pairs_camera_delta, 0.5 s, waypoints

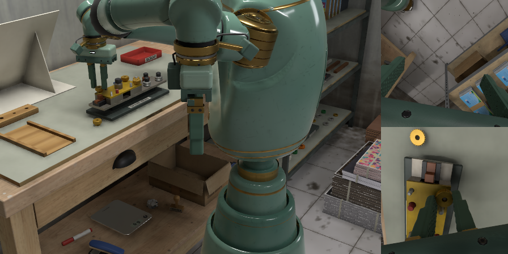R -277 -130 1503, 1 90 43, -97 -10 23, 24. L 10 5 824, 1 90 43, -1 43 -90, 110. Base. Camera 638, -1 -90 -43

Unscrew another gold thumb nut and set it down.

R: position x=+0 y=+0 z=-2 rotation rx=-0.4 ry=-57.0 rz=-27.4 grip=-10 | L: position x=+0 y=+0 z=+0 | base forward=+0 left=+0 turn_left=+0.0
